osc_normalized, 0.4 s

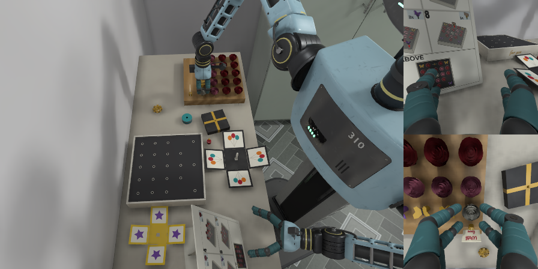R 199 -538 843, 0 0 -100, 34 94 0, 30, tips 19 -23 131, 19 23 131, -19 23 131, -19 -23 131. L 274 63 816, 80 -54 -26, -56 -83 0, 112, tips 19 66 131, 19 -66 131, -19 -66 131, -19 66 131. Base. Camera 483 142 1642, -20 -49 -85, -92 39 -1

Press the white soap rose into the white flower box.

[0.002, 0.000, -0.067, 0.000, 0.000, 0.000, 0.46, 0.000, 0.000, 0.000, 0.000, 0.000, 0.000, 0.000, 0.000, 0.000, 0.000, 0.000, 0.000, 0.000, 0.000, 0.000, 0.000, 0.000, 0.000, -1.00, 0.000, 0.000, 0.000, 0.000, 0.000, 0.000, 0.000, 0.000, 0.000, 0.000, 0.000, 0.000, 0.000, 0.000, 0.000]
